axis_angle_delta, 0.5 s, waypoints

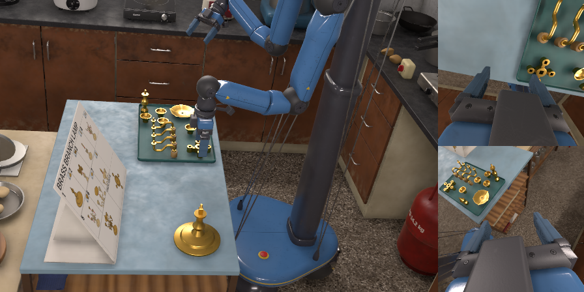R 417 -364 221, 55 50 -67, 67 -74 0, 94. L 436 277 101, 0 0 -100, 4 -100 0, 87. Base. Camera 640 1757 1126, -15 -81 -56, -99 10 12

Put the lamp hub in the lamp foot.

right position: 0.0 0.1 0.0
left position: -0.6 -9.5 -2.9; rotation: 0.00 0.02 1.00 0.5; gripper: 9.4
base: 0.0 0.0 0.0
